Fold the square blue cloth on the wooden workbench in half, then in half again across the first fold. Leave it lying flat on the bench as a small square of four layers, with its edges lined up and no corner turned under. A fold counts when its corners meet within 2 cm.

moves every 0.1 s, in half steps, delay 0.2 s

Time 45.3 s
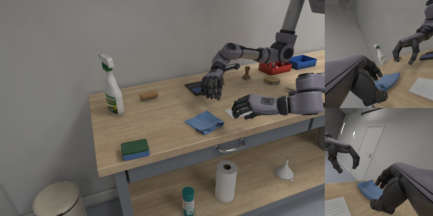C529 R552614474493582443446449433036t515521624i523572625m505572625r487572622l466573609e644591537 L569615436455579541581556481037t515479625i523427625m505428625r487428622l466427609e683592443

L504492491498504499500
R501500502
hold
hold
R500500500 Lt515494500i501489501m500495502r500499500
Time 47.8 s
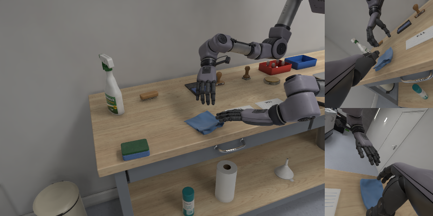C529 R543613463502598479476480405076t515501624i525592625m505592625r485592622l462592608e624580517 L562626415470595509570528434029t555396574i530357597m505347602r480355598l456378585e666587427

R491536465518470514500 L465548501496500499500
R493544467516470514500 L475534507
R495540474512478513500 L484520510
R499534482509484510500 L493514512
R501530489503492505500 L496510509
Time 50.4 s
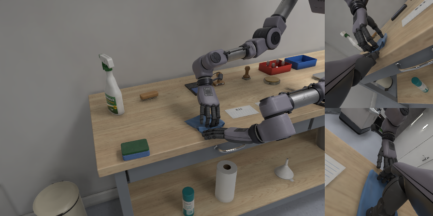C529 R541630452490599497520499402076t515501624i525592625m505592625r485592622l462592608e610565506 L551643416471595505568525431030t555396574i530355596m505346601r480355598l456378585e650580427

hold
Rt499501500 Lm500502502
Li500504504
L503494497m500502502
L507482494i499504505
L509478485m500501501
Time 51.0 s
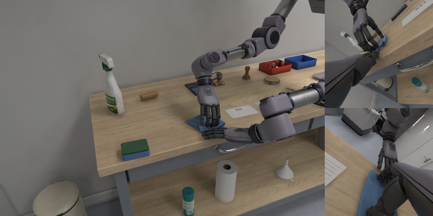C529 R541630452491600497521499402075t515502625i525592625m505592625r485592622l462592608e609564506 L551643416470595505568525431030t555396574i530356596m505346602r480355598l456378585e650580426

Rt500500499 L513480480502500499500i500499499m500499499
L533474491509502502500i500497497
R502500499 L552464509517504502500
R504482501 L567460520521504503500
R502458501498500501500 L570456523524504504500i500500499
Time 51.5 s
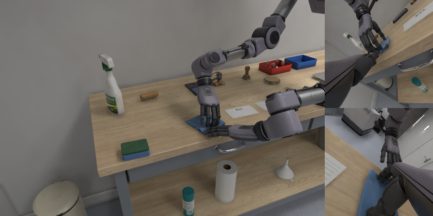C529 R541630452491600497521499402076t515501624i525592625m505592625r485592622l462592608e609564506 L556636413470595509567527431029t555396574i530358598m505347603r480355598l456378585e658584424

R500438516493504496500 L565460520522504505500
R499432537488510487500 L552468516519504503500
R498442556482516480500 L528482511513504503500
R501458566478518479500t500499501 L510494506
R504472569477520477500
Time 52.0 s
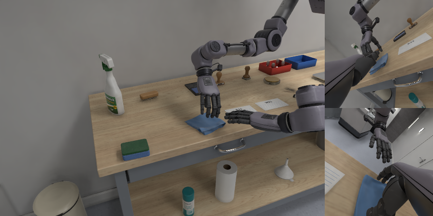C529 R541617457496599490516491402075t515502624i525592625m505592625r485592622l462592608e612570512 L572626418468591526564541435029t555396574i530357597m505347603r480355598l456378585e675588420

R508474570476520477500
R512474569474522480500
R518474568471524485500
R525478564470524489500
R528482561471522493500
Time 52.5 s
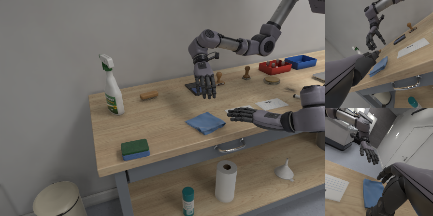C529 R544609472509595471497471404076t515501625i525592625m505592625r485592622l462592608e615578528 L573626419468591528564542435029t555396574i530357597m505347603r480355598l456378585e675588420

R529486555472522495500
R526490545475520498500
R517496525484512500500
hold
hold
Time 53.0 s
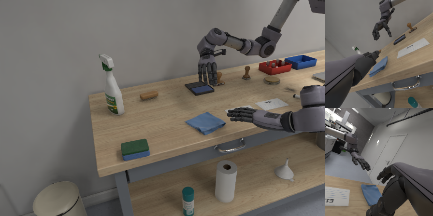C529 R550604486505585447477449417076t515501625i525592625m505592625r485592622l462592608e628587552 L573626419468591528564542436029t555396574i530357597m505347603r480355598l456378585e675588420

R498500501
L495500503
L472502520502496501500
L446506537505490503500
L424516551507488504500
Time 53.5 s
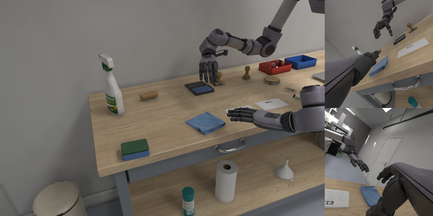C529 R551604487504583444476447419076t515501625i525592625m505592625r485592622l462592608e630587555 L572626419468591528564542436029t555396574i530357597m505347603r480355598l456378585e673588422

L418524557507488504500
L421540554507488504500
L428558550505490505500
L451572535503494503500
L472574520
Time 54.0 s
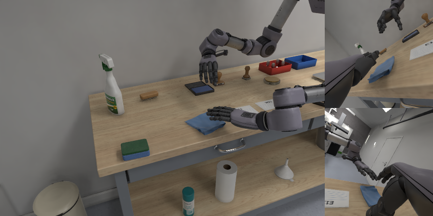C529 R551604487504583444476447419076t515501625i525592625m505592625r485592622l462592608e630587555 L552633433462587530568549446029t555396574i530357597m505347603r480355598l456378585e656584432

L489562507500498500500
L498542501
L501522498
L501504498
L502480499t499500501
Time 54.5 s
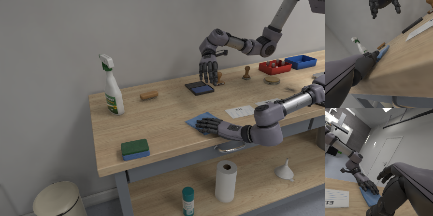C529 R551604487504583444476447419076t515501625i525592625m505592625r485592622l462592608e630587555 L546648437460587531569550448029t555396574i530357597m505347603r480355598l456378585e646578430

L504456499t500500501
L511428495
L520412489502500499500
L538410480503498497500
L555420471507498496500t501500500
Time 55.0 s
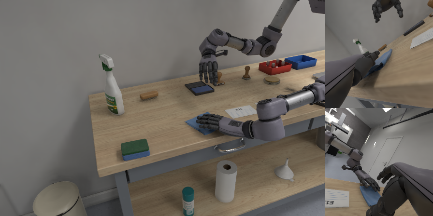C529 R551604487504583444476447419076t515501625i525592625m505592625r485592622l462592608e630587555 L547640437460587530569550448029t556396575i530357597m505347603r480355598l456378585e652582433

L570432465509498494500
L575444464511498493500t499500500
L575456464511498493500t497499500
L568468466509498494500
L540484479507498496500t499499500
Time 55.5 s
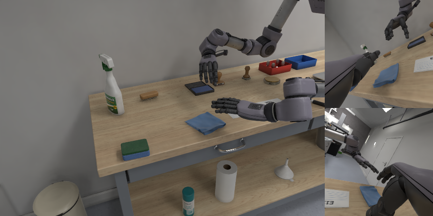C529 R551604487504583444476447419076t515501625i525592625m505592625r485592622l462592608e630587555 L562619429463586534572550452030t557397575i530357597m505347603r480355598l456378585e670589430

L515494494504500499500t501500500
hold
L498500501t499499500
Lt500500499
Lt501500500
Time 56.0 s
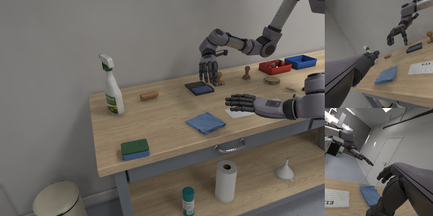C529 R551604487504583444476447419076t515501625i525592625m505592625r485592622l462592608e630587555 L571615425465586538574550455029t555396575i530357597m505347603r480355598l456378585e679590424

L499500498t499500500
Lt499500500
hold
Lt498499500
Lt499499500
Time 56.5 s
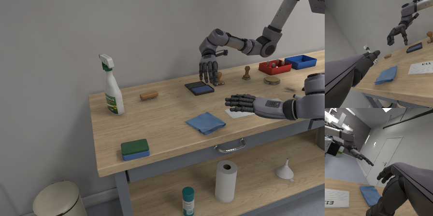C529 R551604487504583444476447419076t515501625i525592625m505592625r485592622l462592608e630587555 L571615424465586538574550455030t557397574i530357597m505347603r480355598l456378585e679590424

Lt499499500
Lt501500500
hold
Lt501501500
Lt501501500
Lt499500500
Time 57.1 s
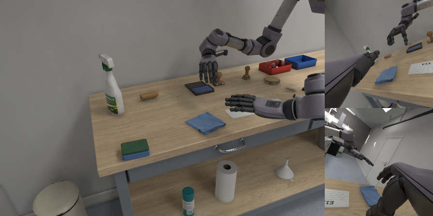C529 R551604487504583444476447419076t515501625i525592625m505592625r485592622l462592608e630587555 L571615424465586538574550455029t556396574i530357597m505347603r480355598l456378585e679590424

hold
hold
hold
hold
hold
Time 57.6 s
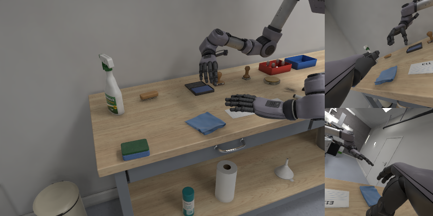C529 R551604487504583444476447419076t515501625i525592625m505592625r485592622l462592608e630587555 L571615424465586538574550455029t555396574i530357597m505347603r480355598l456378585e679590424

hold
hold
hold
hold
hold
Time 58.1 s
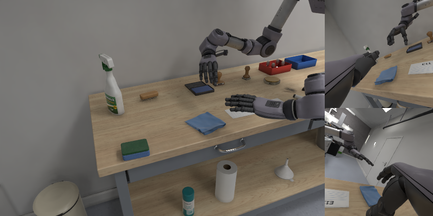C529 R551604487504583444476447419076t515501625i525592625m505592625r485592622l462592608e630587555 L571615424465586538574550455029t555396574i530357597m505347603r480355598l456378585e679590424

done
